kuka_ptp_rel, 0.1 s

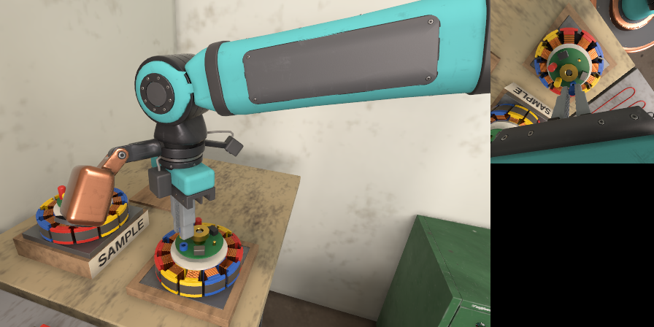R joints -12 -14 118 0 76 -62, 496 95 113, 0 0 -100, -96 26 0, 12. Base. Camera 215 364 408, 49 -77 -42, -83 -56 6

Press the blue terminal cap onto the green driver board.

PTP_REL {A1 -0.02, A2 -0.01, A3 0.10, A4 0.00, A5 -0.10, A6 0.02}
GRIP(0.0)
